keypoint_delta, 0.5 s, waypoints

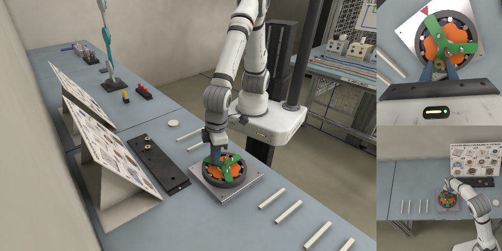R 68 541 594, -1 100 -1, 16 -1 -99, 29. Camera 619, -3 56 82, 100 4 0

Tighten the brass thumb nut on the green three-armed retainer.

R500500500461500466539501534
